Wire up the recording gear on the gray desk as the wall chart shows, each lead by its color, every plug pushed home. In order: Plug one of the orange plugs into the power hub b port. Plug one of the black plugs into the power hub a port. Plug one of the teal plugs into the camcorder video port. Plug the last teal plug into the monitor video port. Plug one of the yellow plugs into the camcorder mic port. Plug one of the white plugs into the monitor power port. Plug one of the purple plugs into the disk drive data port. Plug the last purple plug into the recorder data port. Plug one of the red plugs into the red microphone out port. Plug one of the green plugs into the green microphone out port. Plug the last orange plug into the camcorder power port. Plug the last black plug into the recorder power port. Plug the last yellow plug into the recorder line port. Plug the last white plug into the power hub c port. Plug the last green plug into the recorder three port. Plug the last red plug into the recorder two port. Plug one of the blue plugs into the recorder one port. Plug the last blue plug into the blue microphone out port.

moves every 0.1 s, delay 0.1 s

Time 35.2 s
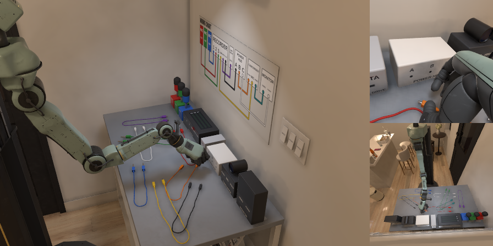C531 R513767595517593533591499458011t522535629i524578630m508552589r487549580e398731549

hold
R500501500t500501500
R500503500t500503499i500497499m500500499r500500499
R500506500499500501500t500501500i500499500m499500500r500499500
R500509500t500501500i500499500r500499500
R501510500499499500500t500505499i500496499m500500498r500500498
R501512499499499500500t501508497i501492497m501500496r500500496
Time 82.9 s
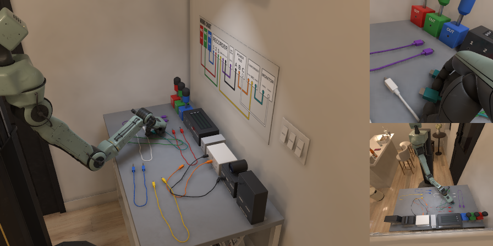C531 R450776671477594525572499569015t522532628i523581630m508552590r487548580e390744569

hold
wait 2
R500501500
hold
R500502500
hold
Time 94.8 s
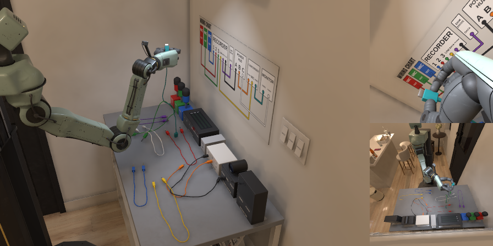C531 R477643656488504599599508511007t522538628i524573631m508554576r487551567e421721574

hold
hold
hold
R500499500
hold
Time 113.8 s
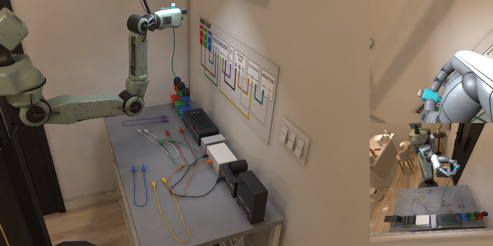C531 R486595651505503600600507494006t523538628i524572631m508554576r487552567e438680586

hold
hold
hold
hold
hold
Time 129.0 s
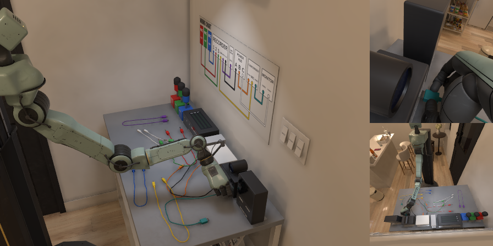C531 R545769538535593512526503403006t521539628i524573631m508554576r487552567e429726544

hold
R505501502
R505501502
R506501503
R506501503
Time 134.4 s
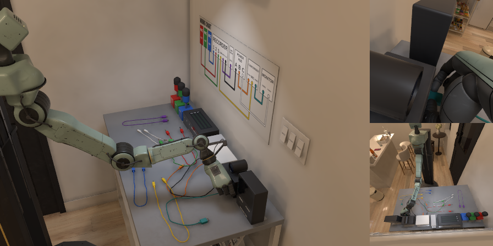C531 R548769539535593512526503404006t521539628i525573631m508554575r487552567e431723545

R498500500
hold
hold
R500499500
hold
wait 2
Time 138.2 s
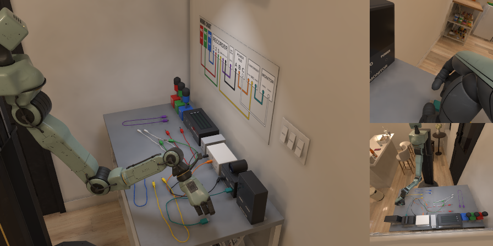C531 R521763505533594512538498408017t522531629i523581631m508552589r487549579e408744529

R489516484
R495520492
R499518498500500501500
R500512500
R500505500
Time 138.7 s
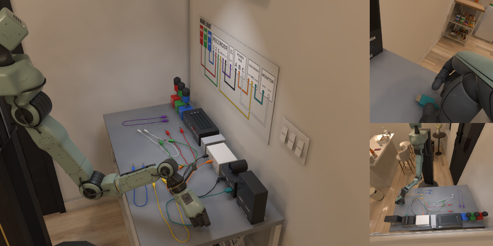C531 R517771499532594511541497409017t522531629i523581631m508552589r487549579e401747526

hold
hold
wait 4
R501500500
R501501500
R501502501
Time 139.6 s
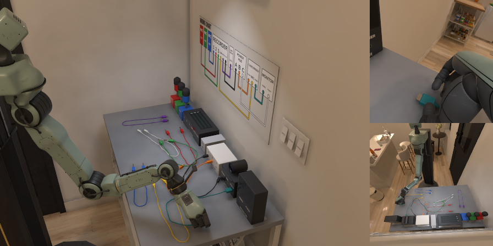C531 R517772499532594511540497409017t522531629i523581631m508552589r487549579e401747526

R501504501500501499500
R501505501
R500506501
R500505500
R500504500
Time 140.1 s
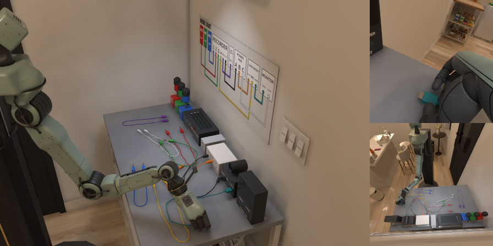C531 R517775500533594511540497408017t522531629i523581631m508552589r487549579e400748527

R500503500
hold
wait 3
R500501500
R500502500
hold
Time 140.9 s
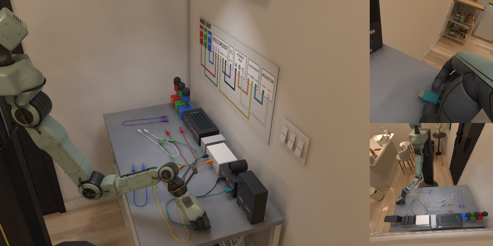C531 R517776500533594511540497408017t522531629i523581631m508552589r487549579e400748527

hold
Rt500501500i500499500
Rt500504500i500495500
Rt500505500
Ri501495500
Ri501495500
Rt500502500i501495500
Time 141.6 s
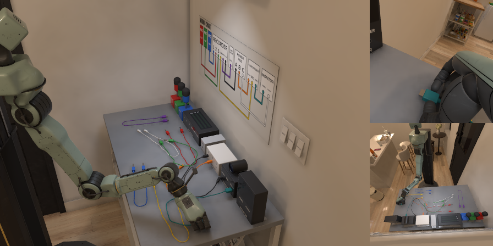C531 R517776500533594511540497408011t522535629i523577631m508552589r487549579e400748527

R500501500t500498500i500499500
Rt501503497i501495497m500500499r500500499
Rt501510495i502489494m500500497r500500496
R500501500t502517492i503484491m500500496
R500501500m500500496r500500496
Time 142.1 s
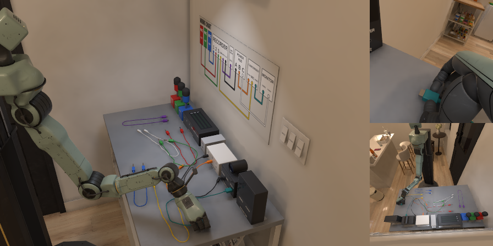C531 R517776500533594511540497408007t522537628i524572630m508552588r487549578e400748527

Rt502518493i503483492m500500496r500500497
R500502500m500500496r500500497
Rt502517492m500500496r500501497
R500502500i501483490m500500496r500501497
hold
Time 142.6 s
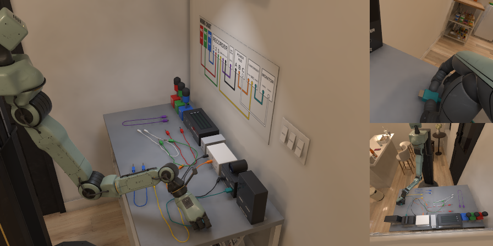C531 R517776500533594511540497408006t522538628i527572631m508552581r487549572e400748527

Rm500500497r500501497
hold
R500501500m500501498r500501498
hold
R500502500
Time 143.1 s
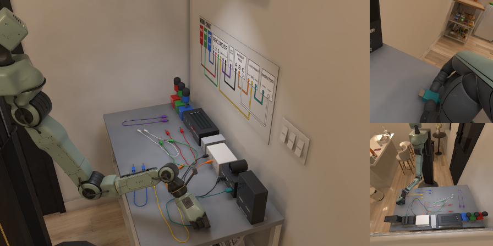C531 R517776500533594511540497408006t522537628i524572631m508553577r487551568e400748526

hold
hold
R500501500
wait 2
R500498500
R500494500
R500487500
R500482500
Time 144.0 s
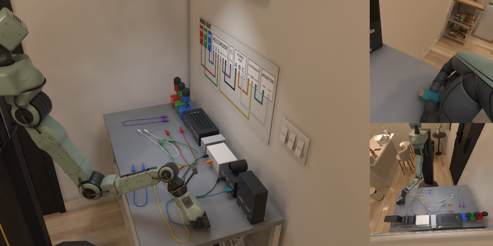C531 R517775500533594511539497408007t522537628i524572631m508553576r487551568e400748526

R503481502
R507482504
R512488506500501501500
R517494509
R520497511500502500500
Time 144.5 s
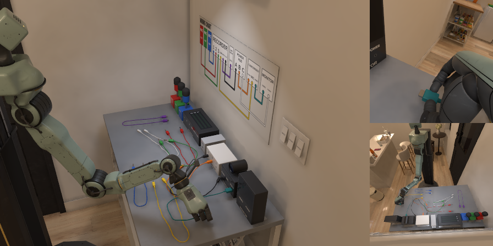C531 R520766501533594511539497408007t522537628i524572631m508553576r487551568e405745527

R522499512
R523501513500502500500
R522501512
R522500512500501499500
R522500512501502499500
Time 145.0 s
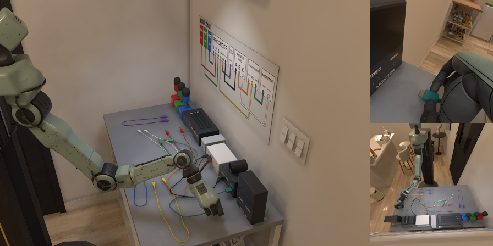C531 R532766508533594510536497407007t522537628i524572631m508553576r487551568e416738530

R522502511
R522504511500501500500
R519506509
R516505507
R511504505
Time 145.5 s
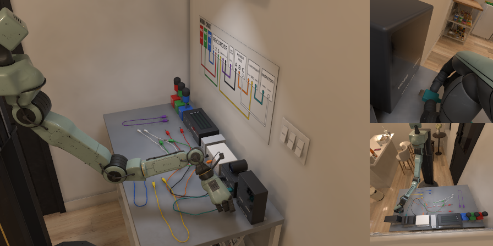C531 R545768514533594509534498406007t522537628i524572631m508553576r487551568e426729533

R507502503
R503502501
hold
hold
hold
hold
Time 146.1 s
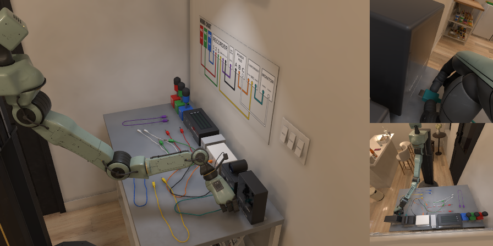C531 R548770515533594509534498406007t522537628i524572631m508553576r487551568e429727533

R501500500
R502499501
R503499501
R503499501500500499500
R503500501
R503500501
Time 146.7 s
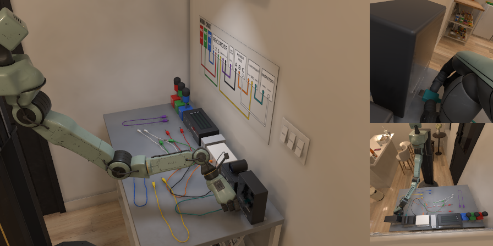C531 R550769516534594509534497406007t522537628i524572631m508553576r487551568e430726533

R503499501
R502499501
hold
R501499501
R502499501
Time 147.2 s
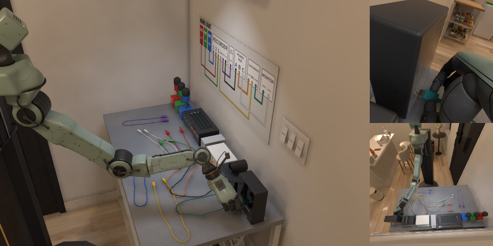C531 R551769516534593509534497406007t522537628i524572631m508553576r487551568e431725534

R503500501
hold
R502500501
R502500501
R503500501
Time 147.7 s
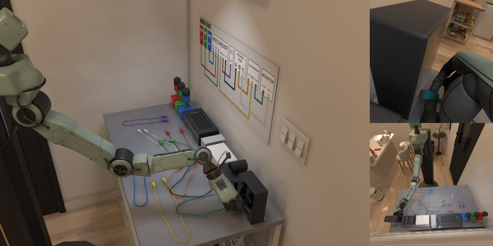C531 R552769516534593509534497406007t522537628i524572631m508553576r487551568e432723534

R503500501
R503500501
R504500501
R504500501
R504500501
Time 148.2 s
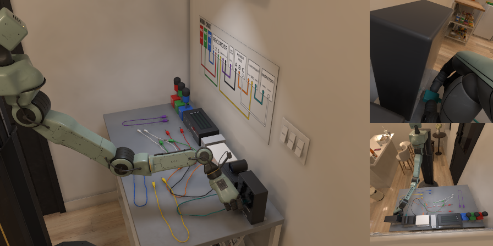C531 R553769517534593509534497406006t521537628i524572631m508553576r487551568e433722534

R505499502t505517493m500501499r500501499
R505499502
R505499502
R506499502
R506499503
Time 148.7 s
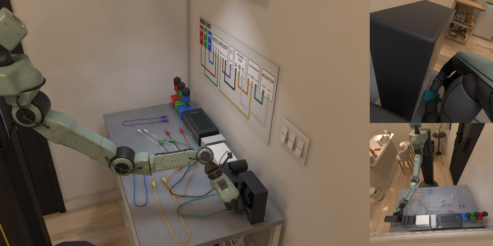C531 R553769517534594509533497406007t520537628i524572631m508554575r487552567e434721534

R505500502
R506499502
R506499502
R507499503
hold
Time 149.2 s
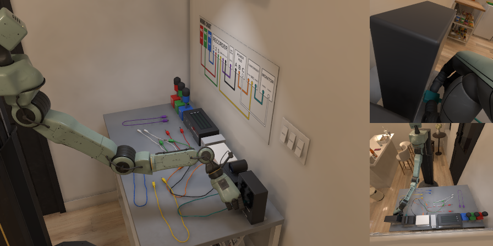C531 R554769517534594509533497406007t520537628i524572631m508554575r487552567e435720534

R507500502t504517492
R507500502
hold
hold
R504499501
R503499501
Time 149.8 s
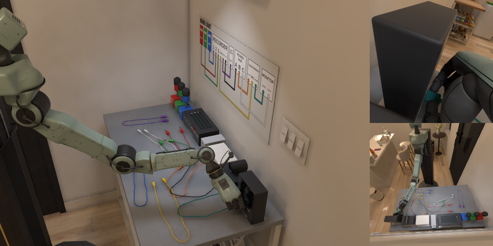C531 R555769517534593509533497406007t519537628i524572631m508554575r487552567e435720535

R502500500500500500500
R500500500
R499500500
R499500499
R499500499
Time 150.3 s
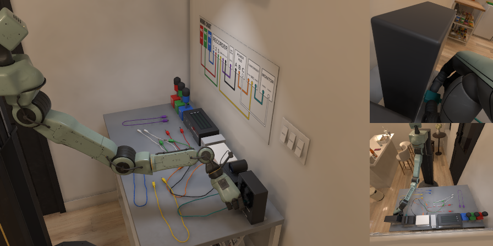C531 R554769518535593510533497406007t520537628i524572631m508554575r487552567e434721534

hold
Rt503513494i502487493
Rt503509496i502491495m500500499r500500499
Rt502507497i501492496
hold
